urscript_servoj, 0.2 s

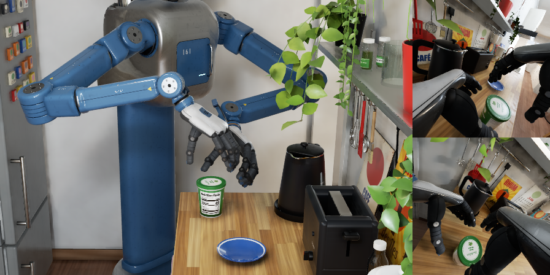R joints 28 71 -28 125 67 -65 17, 619 -347 181, 0 1 -100, 88 47 0, 120, tips 21 -4 177, 30 137 178, 6 137 178, -18 138 173, -40 139 150. L joints 66 15 -99 113 0 -63 148, 606 -278 124, 13 -81 -57, -99 -16 0, 120, tips 21 4 177, 30 -137 178, 6 -137 178, -18 -138 173, -40 -139 150. Torso joints 504. Camera 1887 -1636 850, -67 67 -31, 70 71 1
servoj([0.4915, 1.2310, -0.4886, 2.1852, 1.1682, -1.1341, 0.2903]) # right
rq_move(30) # right
set_thumb([0.021, -0.004, 0.177]) # right
set_index([0.030, 0.137, 0.178]) # right
set_middle([0.006, 0.137, 0.178]) # right
set_ring([-0.018, 0.138, 0.173]) # right
set_little([-0.040, 0.139, 0.150]) # right
servoj([1.1524, 0.2687, -1.7291, 1.9636, 0.0042, -1.0928, 2.5892]) # left
rq_move(30) # left
set_thumb([0.021, 0.004, 0.177]) # left
set_index([0.030, -0.137, 0.178]) # left
set_middle([0.006, -0.137, 0.178]) # left
set_ring([-0.018, -0.138, 0.173]) # left
set_little([-0.040, -0.139, 0.150]) # left
set_torso([0.504])

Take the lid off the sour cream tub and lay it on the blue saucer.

servoj([0.4900, 1.2238, -0.4934, 2.1834, 1.1557, -1.1305, 0.2904]) # right
set_thumb([0.021, -0.005, 0.176]) # right
set_little([-0.040, 0.139, 0.151]) # right
servoj([1.1052, 0.2721, -1.7037, 1.9488, -0.0272, -1.0889, 2.5721]) # left
rq_move(31) # left
set_thumb([0.021, 0.004, 0.176]) # left
set_little([-0.040, -0.139, 0.151]) # left
set_torso([0.506])
